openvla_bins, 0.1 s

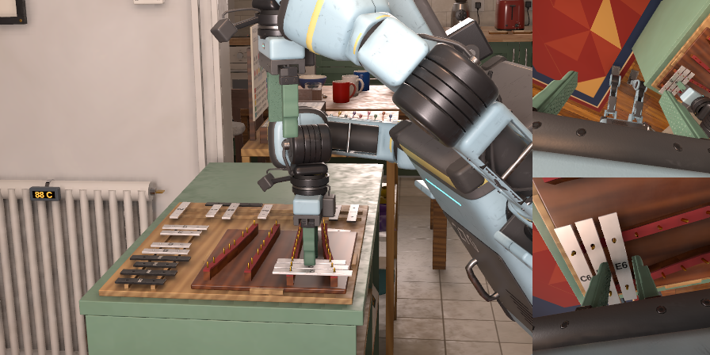R 82 142 1625, 3 97 25, 17 -25 95, 30. L 23 -81 1259, 3 97 25, -15 -24 96, 110. Base. Camera 600, -3 -97 -25

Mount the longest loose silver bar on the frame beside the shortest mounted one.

128 124 127 128 128 128 70 128 128 128 128 128 128 255 128 128 128
